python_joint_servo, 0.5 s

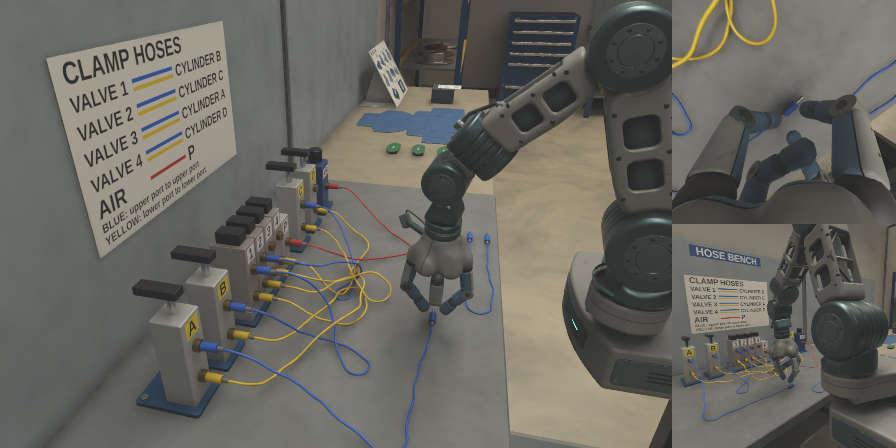R joints -64 73 10 132 6 37 167, 411 79 54, 0 -8 -100, -100 -1 0, 18, tips 0 -18 157, 41 0 157, 0 18 157, 23 0 99. Torso joints 576. Base. Camera 407 831 606, 22 -86 -46, -97 -24 -1
arm.servo_j([-1.122, 1.276, 0.176, 2.311, 0.097, 0.641, 2.921])
arm.gripper.move(0.018)
arm.move_thumb(0.000, -0.018, 0.157)
arm.move_index(0.041, 0.000, 0.157)
arm.move_middle(0.000, 0.018, 0.157)
arm.move_ring(0.023, 0.000, 0.099)
torso.move(0.576)
base.move(0.000, 0.000, 0.000)

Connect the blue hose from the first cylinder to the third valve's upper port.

arm.servo_j([-1.189, 1.348, 0.299, 2.270, 0.101, 0.556, 2.934])
arm.gripper.move(0.017)
